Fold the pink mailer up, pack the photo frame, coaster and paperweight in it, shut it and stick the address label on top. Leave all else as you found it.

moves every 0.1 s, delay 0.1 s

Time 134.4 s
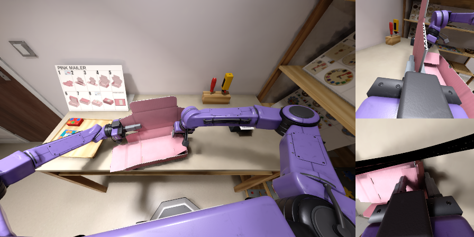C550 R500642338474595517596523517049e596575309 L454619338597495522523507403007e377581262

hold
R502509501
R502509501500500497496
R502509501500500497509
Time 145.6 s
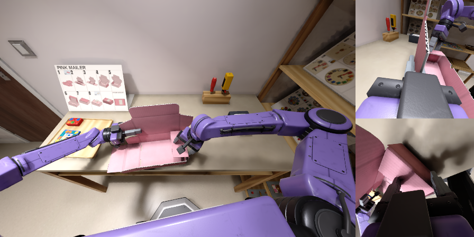C550 R505633317466593510579534449087e607571301 L456619330597501523523508403007e373578256

R501500490497500502496
R501500490497500502500
R501500490497499502500
R501500491497499502500e505505496
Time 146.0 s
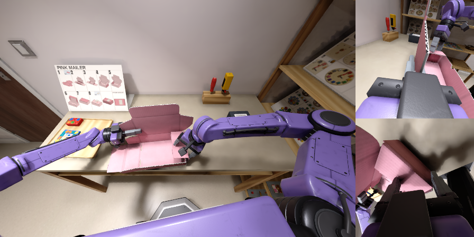C550 R506633313463593507578535448083e609571299 L456619330597502523522508403007e373578256

R501500491497500502500
R501500492497500502500
R501500493497500502500
R501500493497500501505
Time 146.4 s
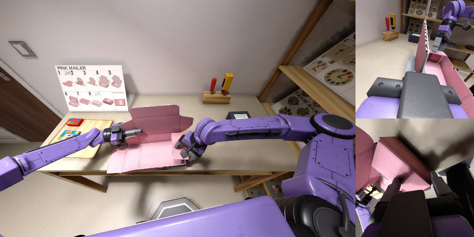C550 R506633310461592503578535448083e611573297 L456620330597502522522508403007e373578256

R501500494497500501503
R501500495497500501500
R500500495497500502500
R500500495
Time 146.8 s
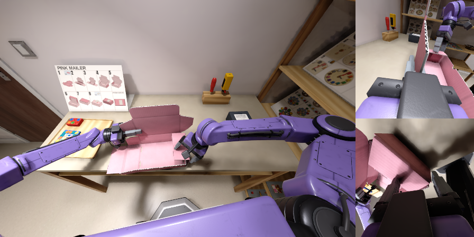C550 R506633308459591500577534446086e612573296 L456620330597502523522508403007e374578256

R499500495498500501500
hold
R499500498
hold
